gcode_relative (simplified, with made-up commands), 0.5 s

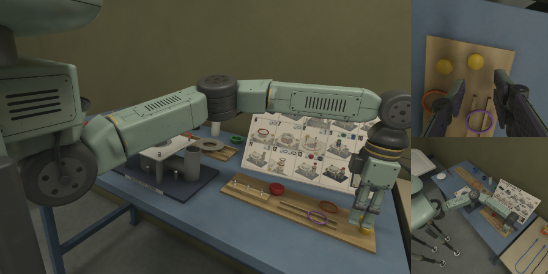R 619 -488 911, 0 0 -100, -98 -17 1, 36. Base. Camera 40 -398 1252, 81 46 -37, 52 -85 7

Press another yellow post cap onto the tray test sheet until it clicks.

G91 G1 X8.5 Y-23.1 Z-3.7 A-0.2 B-0.3 C-35.3 S35.9
